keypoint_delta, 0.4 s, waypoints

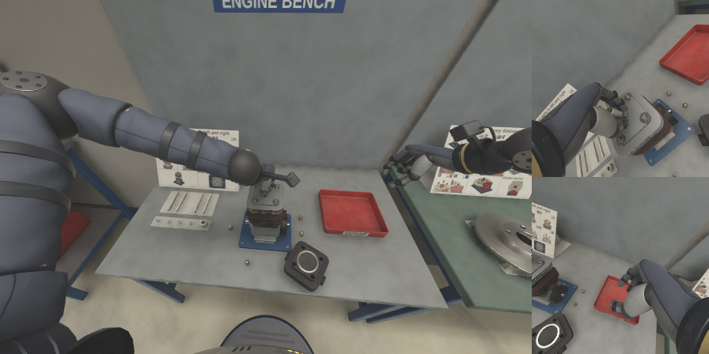R 324 334 322, -39 92 3, 8 0 100, 17, tips 15 24 124, 15 69 125, 7 44 74, -10 40 66, -21 39 59. L 1 438 364, 1 100 1, -30 2 -95, 13, tips 15 -34 124, 24 -60 125, 6 -63 125, -10 -41 58, -22 -41 53. Base. Head 5 46. Camera 703, 0 72 70, 100 0 0

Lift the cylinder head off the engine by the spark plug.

R499499499501500504500500495t500499500i500500500m500500500r500500500l500500500 L500493499504499515496499490t503473488i498512495m499514493r499499499l500499499 B500500500
